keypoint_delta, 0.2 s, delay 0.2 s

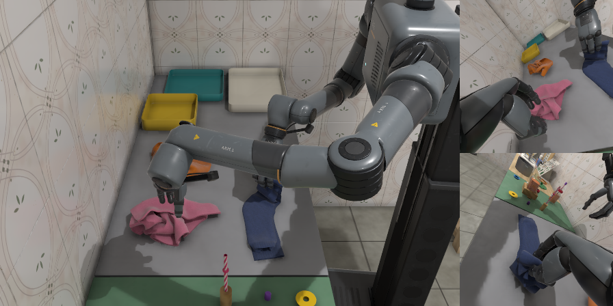R 118 841 1038, 1 100 3, -47 3 -88, 3, tips 18 36 123, 24 56 125, 6 55 125, -13 48 121. L -128 731 816, 0 100 1, 24 1 -97, 36, tips 17 -21 123, 26 -73 125, 6 -73 125, -15 -73 121. Base. Camera 1734, 0 58 82, 100 0 0

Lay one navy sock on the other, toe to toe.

R485495462502496525512500531t503527488i499482492m500491496r500501500 L500500500498501504501501495t500500500i500501500m500500500r500500500 B500500500
